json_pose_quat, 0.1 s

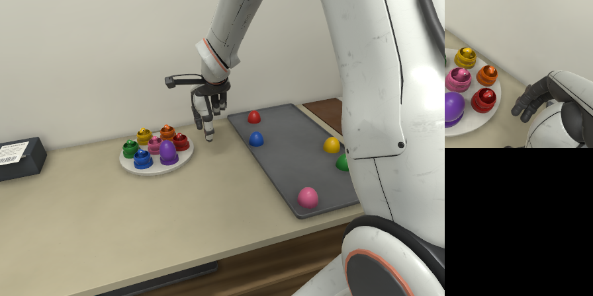R 704 -173 94, 0 0 -100, 93 -35 0, 55, tips 21 28 177, 33 105 179, 9 104 178, -14 57 93, -31 57 82. Base. Camera 42 215 521, 70 -47 -55, -59 -81 -6
{"arm": {"position": [0.704, -0.173, 0.094], "rotation": [0.000, 0.823, 0.568, 0.001], "gripper": 0.055, "thumb": [0.021, 0.028, 0.177], "index": [0.033, 0.105, 0.179], "middle": [0.009, 0.104, 0.178], "ring": [-0.014, 0.057, 0.093], "little": [-0.031, 0.057, 0.082]}, "base": [0.000, 0.000, 0.000]}

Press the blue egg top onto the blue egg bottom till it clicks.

{"arm": {"position": [0.693, -0.216, 0.093], "rotation": [0.000, 0.816, 0.579, 0.000], "middle": [0.009, 0.105, 0.178], "little": [-0.030, 0.056, 0.083]}}
